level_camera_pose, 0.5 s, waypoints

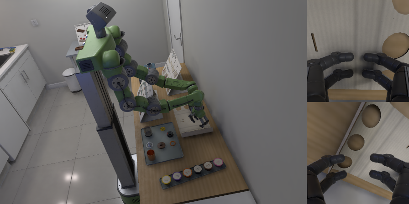R 160 1131 1133, 1 100 1, -63 0 78, 44, tips 18 -31 132, 18 30 131, -18 30 131, -18 -31 131. L 148 1207 1350, 1 100 0, -12 0 99, 16, tips 18 17 127, 18 -15 127, -18 -16 127, -18 16 127. Base. Camera 1203, -9 61 78, 99 15 0
R540783533501600501437500578044t500500500i500500500m500500500r500500500 L537802588501600500488500599016t500500500i500500500m500500500r500500500 B500500500

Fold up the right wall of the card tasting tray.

R537784515500600500400500505046t500500499i500501500m500501500r500499500 L536805588500600500488500599024t500503504i500495504m500496503r500504503
